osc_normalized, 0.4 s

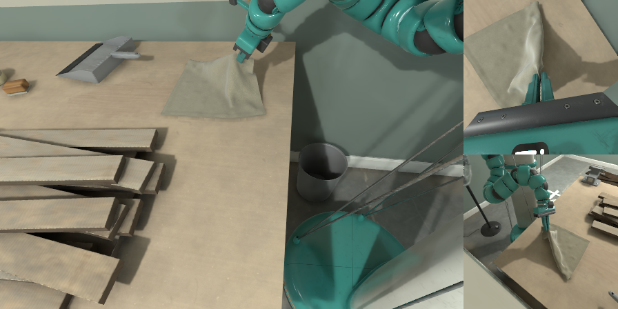R 559 99 932, 54 5 -84, 39 -90 20, 5. Camera 15 465 1318, 55 -29 -79, -56 -82 -9

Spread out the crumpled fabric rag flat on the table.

[0.000, 0.020, -0.047, 0.010, 0.033, 0.016, 0.93]
